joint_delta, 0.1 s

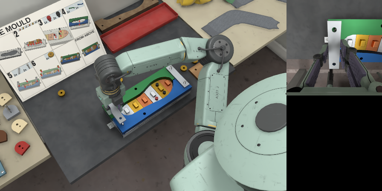R joints 51 110 -70 122 -63 95 76, 581 103 117, 1 0 -100, 0 -100 0, 28. Torso joints 580. Base. Camera 143 312 1038, 39 -31 -87, -60 -80 2

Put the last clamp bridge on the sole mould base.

R506494496515500495506487 B500500500
